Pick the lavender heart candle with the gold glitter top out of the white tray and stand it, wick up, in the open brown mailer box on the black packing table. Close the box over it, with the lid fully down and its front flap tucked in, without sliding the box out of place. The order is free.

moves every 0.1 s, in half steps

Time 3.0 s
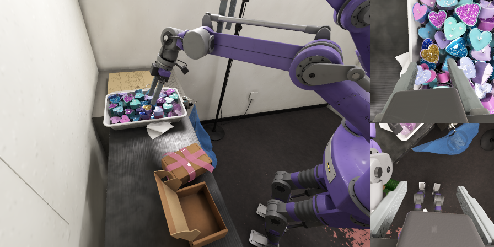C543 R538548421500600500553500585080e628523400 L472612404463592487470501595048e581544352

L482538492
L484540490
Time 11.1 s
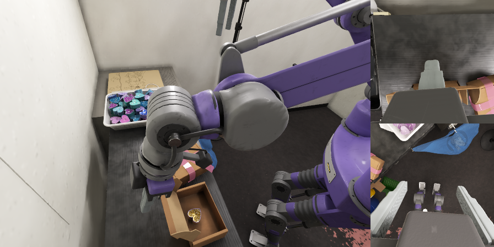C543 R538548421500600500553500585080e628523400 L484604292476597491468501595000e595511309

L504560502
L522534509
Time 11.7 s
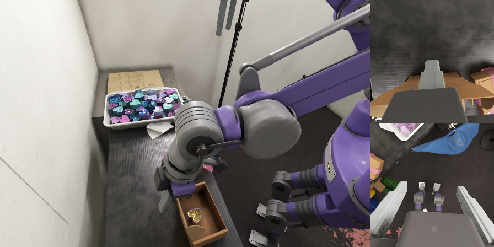C543 R538548421500600500553500585080e628523400 L495610296475596491468501595000e602507311

L565490520
L565500520
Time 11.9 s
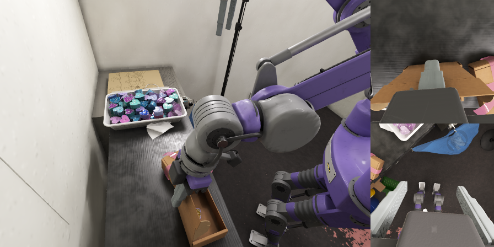C543 R538548421500600500553500585080e628523400 L502609299475596491468501595000e608503312

L563508520
L552516519
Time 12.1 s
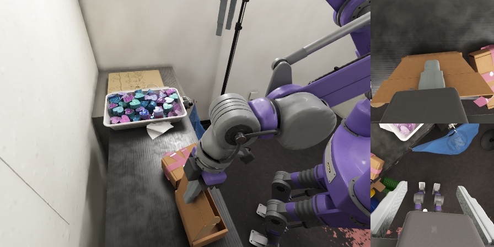C543 R538548421500600500553500585080e628523400 L509609301475596491468501595000e613501313

L540520517
L522514509
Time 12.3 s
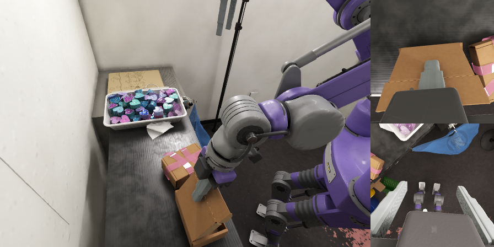C543 R538548421500600500553500585080e628523400 L514612303475596491468501595000e616500313

L506504504
hold
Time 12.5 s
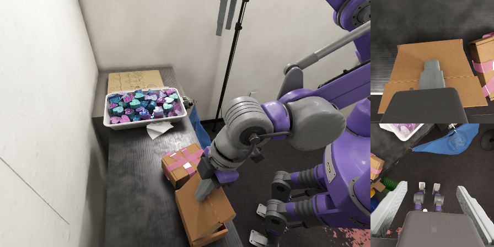C543 R538548421500600500553500585080e628523400 L515612303475596491468501595000e616500314

L500500500
L504502500
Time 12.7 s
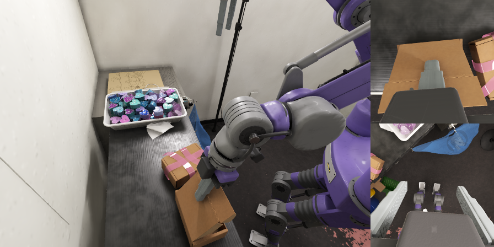C543 R538548421500600500553500585080e628523400 L515612303475596491468501595000e616500314

L516512504498500502500
L530524507498500504500
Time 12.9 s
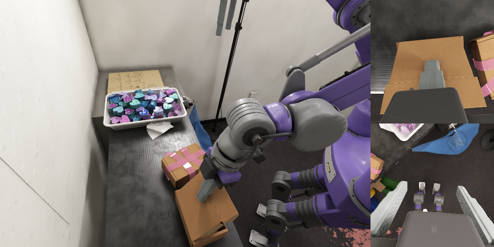C543 R538548421500600500553500585080e628523400 L517614304474596490468501595000e617500314

L538536511498500506500
L538544513496500508500
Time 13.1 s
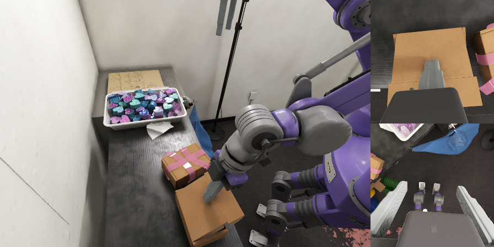C543 R538548421500600500553500585080e628523400 L522619305472595489467501595000e618499314

L540540515498500506500
L544530517498500506500
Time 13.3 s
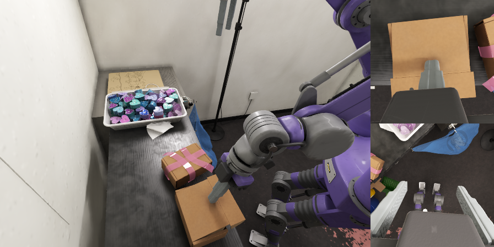C543 R538548421500600500553500585080e628523400 L526623307469594489467501595000e619499314

L544524515
L544522517498500502500
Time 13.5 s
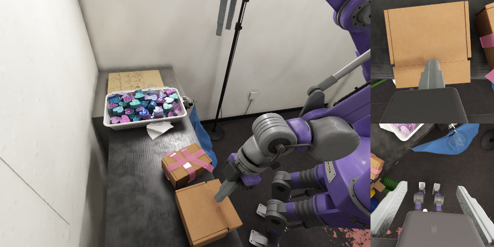C543 R538548421500600500553500585080e628523400 L531625309468594488467501595000e620499315

L540522515500500502500
L536524511500500502500
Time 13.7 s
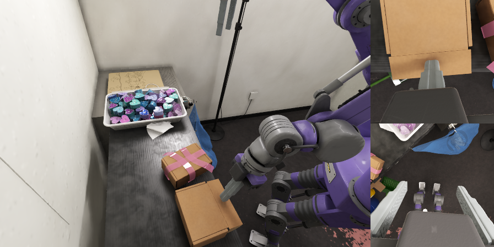C543 R538548421500600500553500585080e628523400 L536628310467593488467501595000e621499315

L522528505500500502500
L508530502
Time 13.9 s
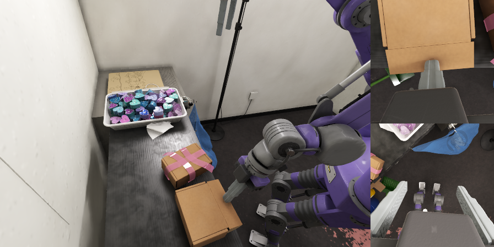C543 R538548421500600500553500585080e628523400 L538631311466593487467501595000e620499316

L496530498
L488526494
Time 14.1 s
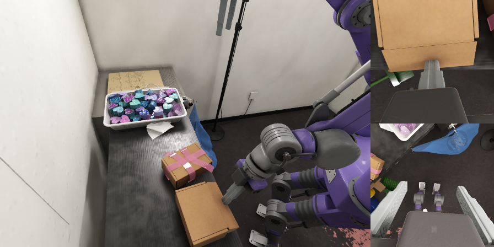C543 R538548421500600500553500585080e628523400 L537634310466593487467501595000e616500316

L484520494
L482514494
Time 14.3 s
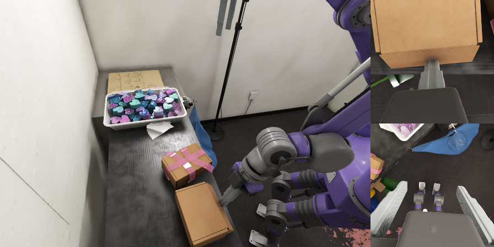C543 R538548421500600500553500585080e628523400 L535636310466593488468501595000e612502316

L482508494
L484506496
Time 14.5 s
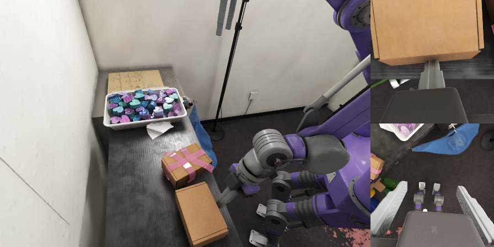C543 R538548421500600500553500585080e628523400 L533637309466593488467501595000e610503316

L486504496
L488502496
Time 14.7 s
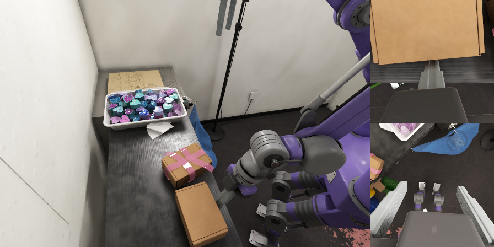C543 R538548421500600500553500585080e628523400 L532637309466593488467501595000e609503316

L492502498
hold
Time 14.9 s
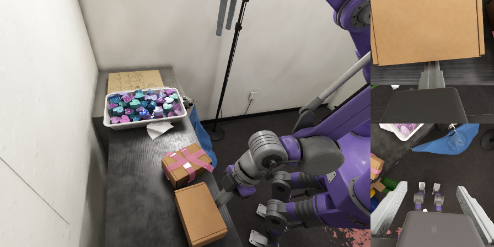C543 R538548421500600500553500585080e628523400 L531638309466593488467501595000e608504316

hold
L512490506500500500514
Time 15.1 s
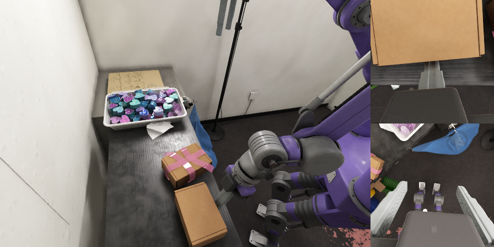C543 R538548421500600500553500585080e628523400 L531637309466593488467501595000e608504316

L524476509500500500536
L530452509
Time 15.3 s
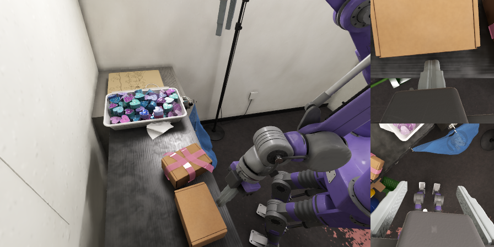C543 R538548421500600500553500585080e628523400 L534634310466593487467501595006e612502316

L528428509500500500540
L522418507500500500540
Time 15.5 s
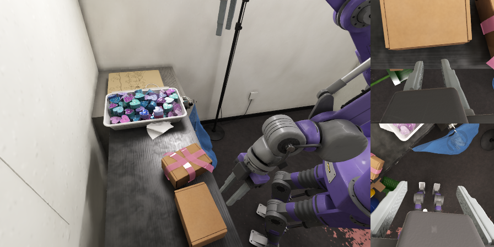C543 R538548421500600500553500585080e628523400 L537625311467593487467501595035e623498315

L516422508500500502540
L512438506500500502538
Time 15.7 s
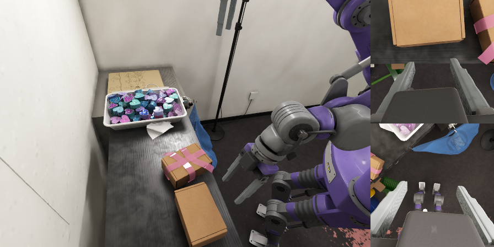C543 R538548421500600500553500585080e628523400 L539617312466593487467501594064e634496315

L508458502
L504480500
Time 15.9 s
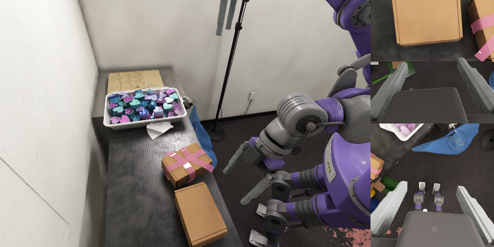C543 R538548421500600500553500585080e628523400 L540613312466593487467501594080e640495314

L500494500
hold
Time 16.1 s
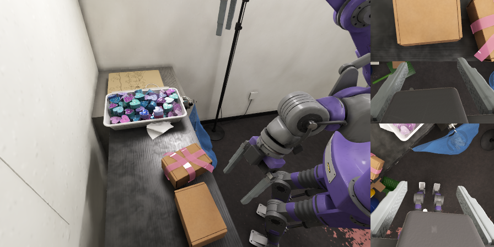C543 R538548421500600500553500585080e628523400 L540613312466593487467501594080e641495314

hold
hold
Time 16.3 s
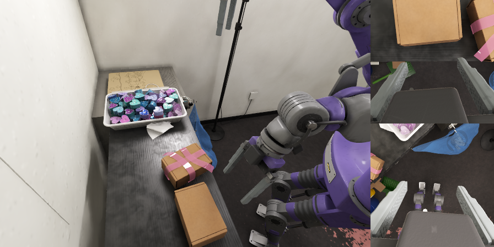C543 R538548421500600500553500585080e628523400 L540613312466593487467501594080e641495314

hold
hold
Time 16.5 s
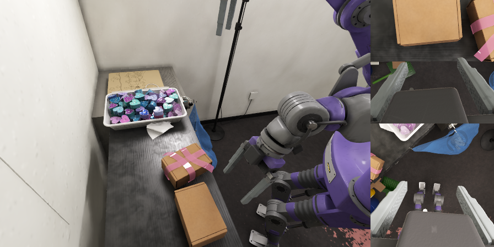C543 R538548421500600500553500585080e628523400 L540613312466593487467501595080e641495314

hold
hold
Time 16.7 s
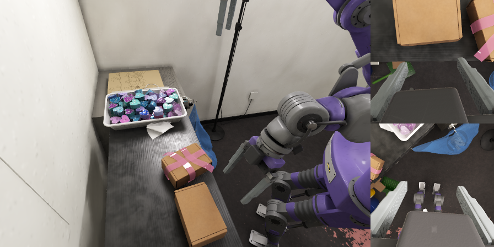C543 R538548421500600500553500585080e628523400 L540613312466593487467501595080e641495314

done
